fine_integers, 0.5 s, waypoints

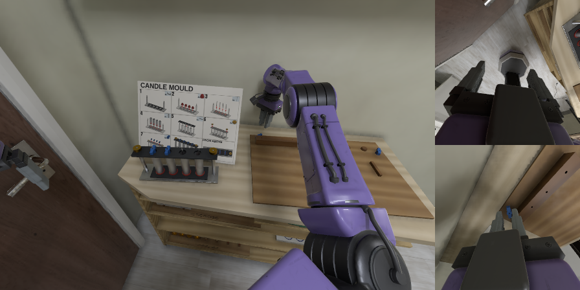R 550 -596 933, -1 5 -100, -100 -8 1, 21. L 512 185 1106, 0 0 -100, 0 -100 0, 94. Base. Head -34 43. Camera 119 -47 1426, 60 -41 -69, -56 -83 0
54996,-59571,93250,-22860,21091,687,2078,51167,18535,110580,-31414,-1,-3,9400,0,0,0,-5948,7569

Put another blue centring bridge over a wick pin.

54730,-59096,88010,-22762,21160,594,2078,51138,18565,110582,-31415,-2,0,9400,-1,2,4,-5945,7569
